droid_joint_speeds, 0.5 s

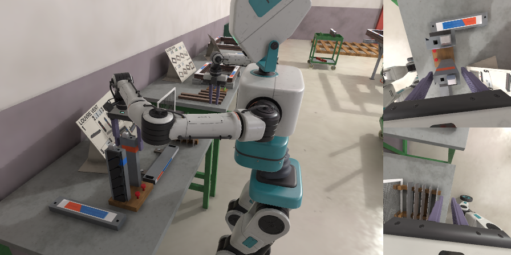R joints 97 91 -93 118 -88 94 -64, 340 -433 185, 0 0 -100, -100 -1 0, 26. L joints 95 35 -86 81 93 -97 -44, 534 204 222, 0 0 -100, 100 -1 0, 90. Torso joints 355. Base. Camera 47 966 772, 26 -84 -47, -95 -30 2

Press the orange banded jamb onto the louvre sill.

[0.00, 0.00, 0.00, 0.00, 0.00, 0.00, 0.00, 0.80, 0.00, 0.00, 0.00, 0.00, 0.00, 0.00, 0.00, 0.76, 0.000, 0.000, 0.000, 0.000]
